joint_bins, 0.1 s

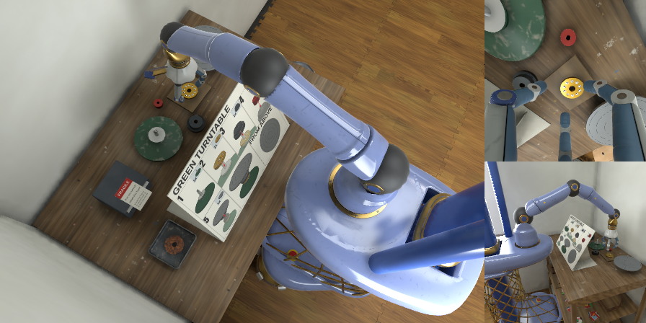R joints -2 60 -15 70 17 53 56, 637 -70 78, -1 0 -100, 29 -96 -1, 66, tips 0 -41 147, 36 20 147, -35 20 147. Torso joints 556. Base. Camera 228 406 1231, 12 -29 -95, -88 -48 4

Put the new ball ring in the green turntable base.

130 130 128 126 128 128 126 118 128 128 128 128 128 128 128 128 128 128 128 128 128
